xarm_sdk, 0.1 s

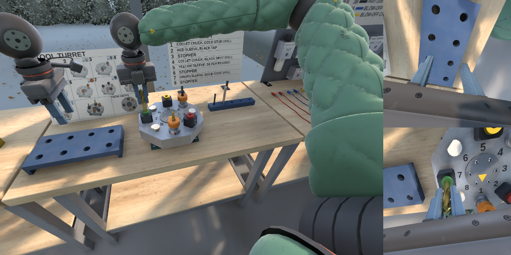R 654 -80 167, 0 1 -100, -9 -100 -1, 13. L 651 154 175, 1 0 -100, -99 17 -1, 51. Base. Camera 139 -34 459, 69 -32 -65, -41 -91 0
right.set_servo_cartesian([653.8, -79.7, 167.3, -179.7, 0.2, -5.3])
right.set_gripper_position(104)
left.set_servo_cartesian([650.5, 153.7, 174.5, -179.7, 0.0, -99.6])
left.set_gripper_position(392)
base.move(0.0, 0.0, 0.0)

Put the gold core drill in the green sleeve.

right.set_servo_cartesian([653.5, -79.8, 161.8, -179.7, 0.1, -5.3])
right.set_gripper_position(0)
left.set_servo_cartesian([650.5, 153.6, 174.6, -179.7, 0.1, -99.6])
